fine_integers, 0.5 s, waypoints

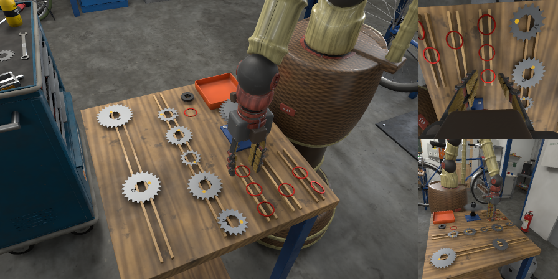R 549 90 37, 0 0 -100, 93 -37 0, 53. Base. Camera 1000 391 668, -51 -48 -71, -71 71 3
54888,9031,3706,-25940,-17664,-16,5311,0,0,0

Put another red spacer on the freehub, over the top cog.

54800,8973,2817,-25945,-17665,1,3412,-3,-4,0
